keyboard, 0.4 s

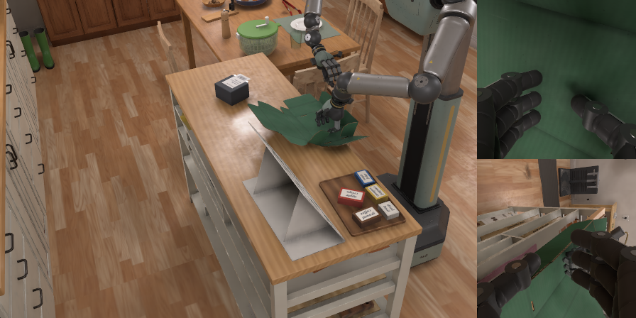R 338 1153 1941, 31 50 -81, 18 -87 -46, 31, tips 0 -25 145, 23 23 147, 0 23 147, -23 23 147. L 282 1230 1711, -19 93 31, 48 37 -80, 29, tips 0 24 144, 23 -23 147, 0 -23 147, -23 -23 147. Base. Camera 1259, -4 63 78, 100 7 0

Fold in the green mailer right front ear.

R> a33 f36 s12 q1 x1 L> z18
